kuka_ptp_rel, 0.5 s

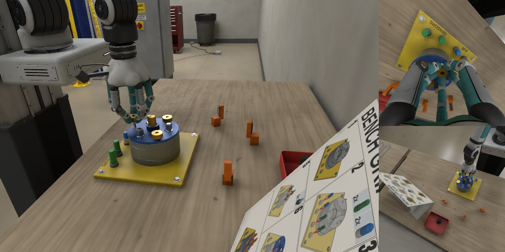R joints 26 10 141 1 30 -98, 358 -139 118, 0 1 -100, 32 95 1, 20, tips 0 -16 147, 17 -5 146, 12 15 147, -10 15 146, -17 -6 147. Torso joints 755. Base. Camera 626 -697 392, -19 87 -46, 98 20 -4

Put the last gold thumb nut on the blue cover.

PTP_REL {A1 0.17, A2 0.92, A3 -0.12, A4 0.02, A5 -0.80, A6 -0.20}
GRIP(5.7)
